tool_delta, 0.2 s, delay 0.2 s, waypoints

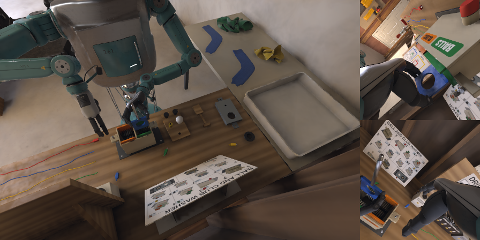R -309 569 335, 0 100 0, 40 0 -92, 96, tips 15 -12 123, 24 105 124, 6 106 125. L -187 660 393, 40 0 -92, 92 0 40, 64, tips 15 -7 124, 21 -86 126, 4 -87 125. Base. Camera 863, 0 86 51, 100 0 0

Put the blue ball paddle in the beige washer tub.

R500500500t500500500i499500500m500500500 L509499497498504499485t502463493i499524497m501514498 B500500500
